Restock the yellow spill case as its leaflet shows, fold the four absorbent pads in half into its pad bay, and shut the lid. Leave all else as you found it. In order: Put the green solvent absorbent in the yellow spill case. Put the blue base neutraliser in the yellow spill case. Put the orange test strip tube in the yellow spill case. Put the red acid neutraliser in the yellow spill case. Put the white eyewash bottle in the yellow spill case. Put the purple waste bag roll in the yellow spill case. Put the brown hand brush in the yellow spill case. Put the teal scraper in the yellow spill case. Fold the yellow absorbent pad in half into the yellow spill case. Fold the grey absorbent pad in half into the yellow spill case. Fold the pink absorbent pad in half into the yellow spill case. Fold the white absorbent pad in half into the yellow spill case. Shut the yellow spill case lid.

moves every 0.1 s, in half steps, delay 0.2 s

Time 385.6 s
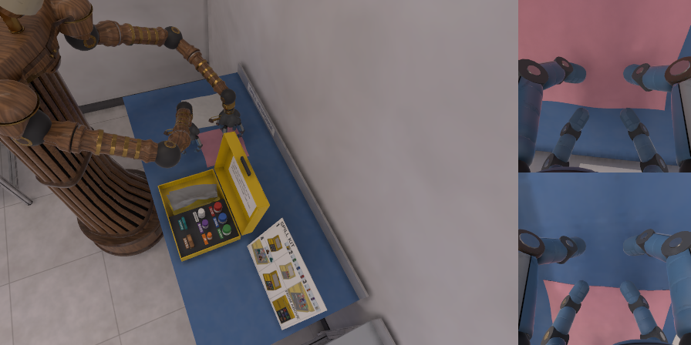C560 R446878502500599487540512591069t500455679i544500679m500544679r456500679e440765416 L506877530509599490409512539069t500545679i544500679m500456679r456500679e420772596

R535518514 L548520503e529510450
R521520509 L528520502
R508514505 L510512501
hold
L496498498
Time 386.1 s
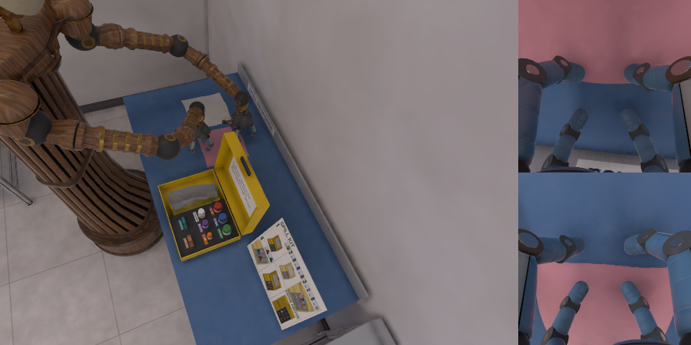C560 R459884508500599486540512591072t500454679i545500679m500545679r455500679e437768426 L522883534509599490409512539071t500546679i545500679m500454679r454500679e429774584

hold
hold
hold
R498498496 L498498496
R498496494 L498496494
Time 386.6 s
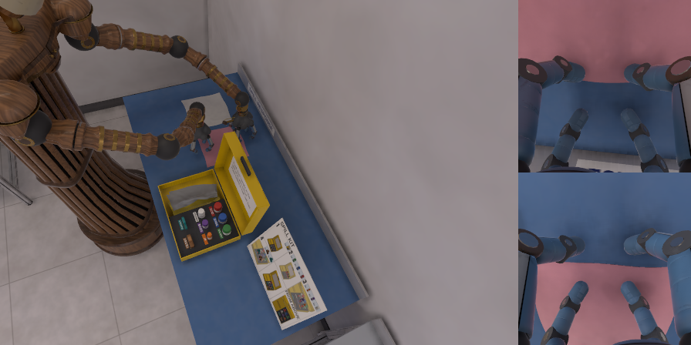C560 R459885508501599487540512591072t500454679i545500679m500545679r455500679e437768426 L523884534510599491409513539071t500546679i545500679m500454679r454500679e429774584

hold
hold
L496498498
hold
R498500500 L496502500
R498506502 L496510500
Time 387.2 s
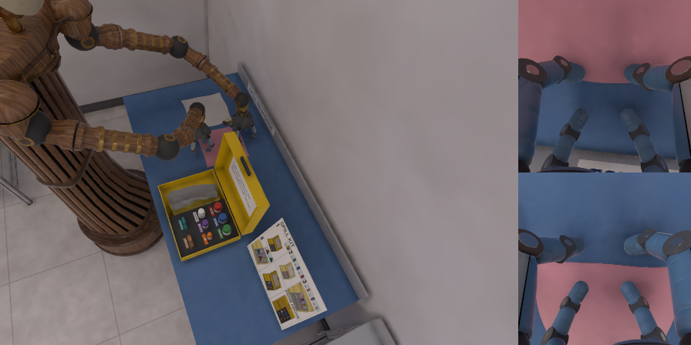C560 R459885507501599487540512591072t500454679i545500679m500545679r455500679e437768425 L523884533510599491409513539071t500546679i545500679m500454679r454500679e429774583

R496510504 L496514500
R496508504 L498512500
R498506502 L498506500
hold
L498502498
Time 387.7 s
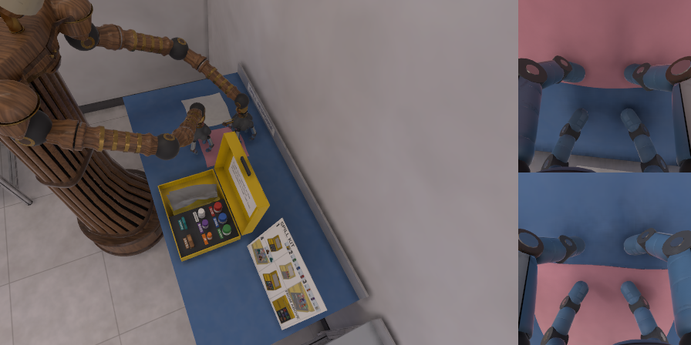C560 R459887508501599487540512591072t500454679i545500679m500545679r455500679e436769427 L522887533509599490409512539071t500545678i545500679m500454679r454500679e428776582

R498500494 L498502494
R501500490m500501500 L501502488t500501501
R503500484 L503502482
R505500480 L505502478
R505502478m498500500 L504504476
